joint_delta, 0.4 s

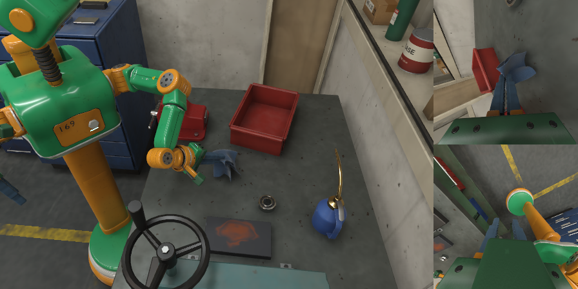R joints 130 68 -89 116 -52 110 -42, 262 -210 186, -2 14 -99, -98 -17 0, 30. L joints 108 20 -128 85 -100 108 55, 408 292 83, 2 82 -57, -3 -57 -82, 3. Torso joints 740. Camera 876 -102 771, -54 44 -72, 64 77 0

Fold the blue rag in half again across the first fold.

R499501500500500500499500 L428411518433513502547497
